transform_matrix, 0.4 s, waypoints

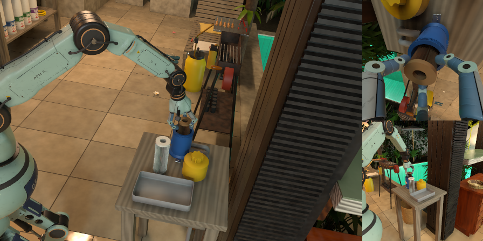R 619 192 160, 29 9 -95, -70 69 -15, 53, tips 0 -34 146, 29 17 147, -30 17 146. Camera 344 -848 953, 20 79 -59, 98 -15 12
matrix: -0.647 -0.703 0.294 0.619 -0.713 0.695 0.091 0.192 -0.268 -0.151 -0.952 0.160; gripper: 0.053; thumb: 0.000 -0.034 0.146; index: 0.029 0.017 0.147; middle: -0.030 0.017 0.146

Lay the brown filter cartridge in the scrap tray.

matrix: -0.647 -0.703 0.296 0.619 -0.713 0.695 0.092 0.192 -0.270 -0.152 -0.951 0.188; gripper: 0.038; thumb: 0.000 -0.017 0.140; index: 0.007 0.003 0.136; middle: -0.007 0.004 0.136
